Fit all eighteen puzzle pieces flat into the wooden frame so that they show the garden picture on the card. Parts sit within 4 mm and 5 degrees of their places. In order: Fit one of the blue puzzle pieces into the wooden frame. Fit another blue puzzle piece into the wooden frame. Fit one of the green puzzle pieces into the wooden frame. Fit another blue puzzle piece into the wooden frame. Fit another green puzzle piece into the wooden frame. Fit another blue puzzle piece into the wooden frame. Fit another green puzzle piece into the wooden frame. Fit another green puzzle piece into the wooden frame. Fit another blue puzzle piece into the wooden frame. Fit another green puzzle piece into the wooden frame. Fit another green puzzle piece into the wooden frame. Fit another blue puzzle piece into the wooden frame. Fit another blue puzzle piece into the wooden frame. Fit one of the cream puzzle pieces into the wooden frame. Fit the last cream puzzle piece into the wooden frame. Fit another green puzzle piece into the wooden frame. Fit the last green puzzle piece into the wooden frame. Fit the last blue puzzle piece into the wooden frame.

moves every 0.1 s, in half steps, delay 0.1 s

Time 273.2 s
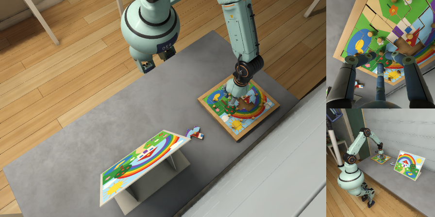C565 R575713365502600499570499428025t500479647i518511647m482510647e535588413

R432486438500504500500
R430494437500504500500
R429500435502506501500
R427502434
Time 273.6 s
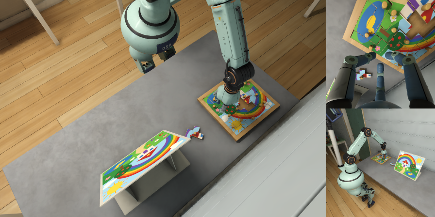C565 R560710351501600500568499426025t500479647i518511647m482510647e528589407

R424502434499504502500
R423502433499506502500
R426502433499506502500
R430508437499504502500
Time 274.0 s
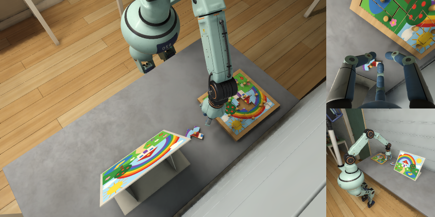C565 R543710337501600500564500424025t500479647i518511647m482510647e520594399

R448520450499504502500
R462530467500504500500
R481530485
R497524498
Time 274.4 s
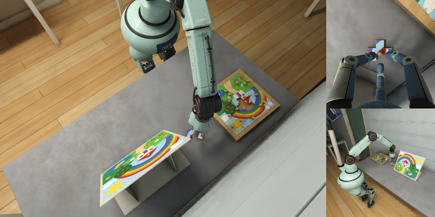C565 R533715327501600501562500422025t500479647i518511647m482510647e516600394

R502512501
R502504501
hold
hold
R500510497
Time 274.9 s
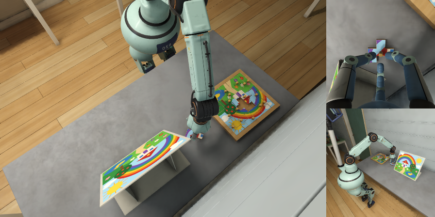C565 R533718327501600500562500422025t500479647i518511647m482510647e516601393

R500518497499500502500
R500524497
R500524500
R502520501
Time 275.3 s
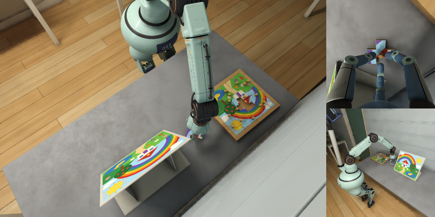C565 R533722327500600500562500422025t500479647i518511647m482510647e517604392

R502514501
R501508498
hold
hold
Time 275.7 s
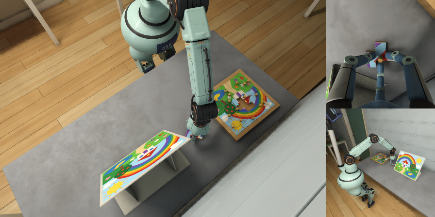C565 R533724327500600500562500422025t500479647i518511647m482510647e517606391

hold
Rt500506500i495497500m505498500
hold
Rt500506500i495497500m505497500
Rt500506500i495497500m505497500
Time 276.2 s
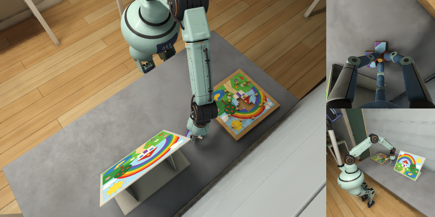C565 R533724327500600500562500422015t500485647i514508647m486508647e517606391

Rt500506500i495497500m505497500
Rt500506500i495497500m505497500
Rt500502499i497498499m502499499
Rt500505497i493496496m506496496
Rt500507496i491495495m508495495
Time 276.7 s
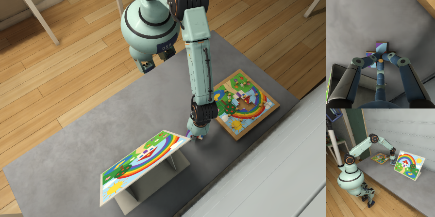C565 R533724327500600500562500422009t500489648i511507648m489507648e517606391

Ri492495495
Rm507496496
Rt500506497
hold
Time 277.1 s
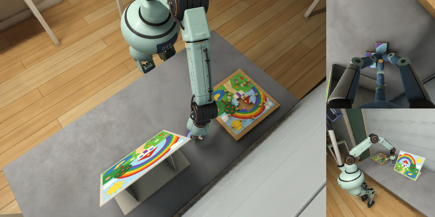C565 R533724327500600500562500422007t500489647i510506647m489506647e517606391

hold
R499486502
R499472502
R500460500
R500456500
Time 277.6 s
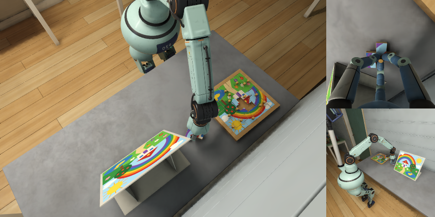C565 R533720327500600500562500422007t500489647i510506647m489506647e517602393

R502460501500496500500
R503466502500488500500
R506474505502478501500
R508482506502470501500
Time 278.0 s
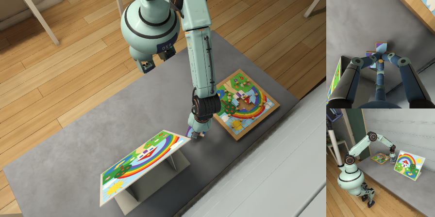C565 R533712327500600500567500426007t500489647i510506647m489506647e516598396

R511490506500466500500
R512496507500464500500
R517500511500462500500
R521500512501462498500
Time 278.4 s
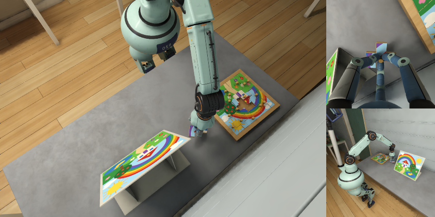C565 R536710329500600500584500446007t500489647i510506647m489506647e518596397

R524498512500464500500
R528498512500464500500
R533500516500464500500
R533500519500464500500
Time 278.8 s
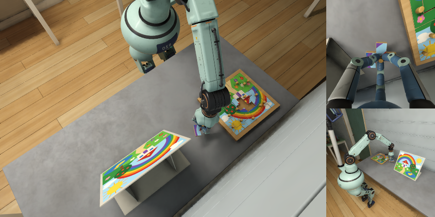C565 R541710332500600500596500472007t500489647i510506647m489506647e520595399

R537498522500462500500
R538496523500462500500
R540498524500464500500
R543500527501464498500
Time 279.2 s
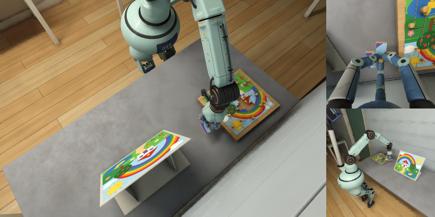C565 R550709336500600500600500500007t500489647i510506647m489506647e524594401

R544502528501464498500
R544500528500464500500
R546500529500462500500
R544500528500462500500
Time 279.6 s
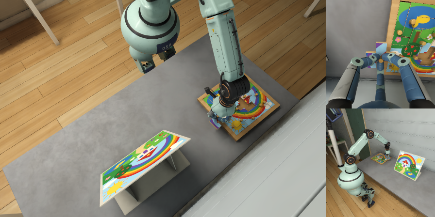C565 R559710343500600500596500527007t500489647i510506647m489506647e529593404

R544498528500462500500
R546498526500464500500m508497497
R546498526501464498500
R546500526501464498500
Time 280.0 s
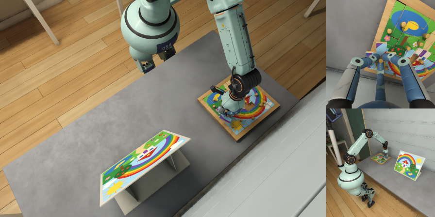C565 R569709349500600500585500553007t500489647i510506647m489506647e534593407

R546500526500464500500
R543500527500462500500
R541500525500462500500
R540500524500464500500
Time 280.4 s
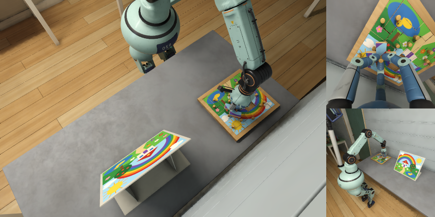C565 R579709354500600500566500575007t500490647i510506647m489507647e538594410

R537500522501464498500
R534500522500462497500
R529500518498464499500
R529500515500464500500
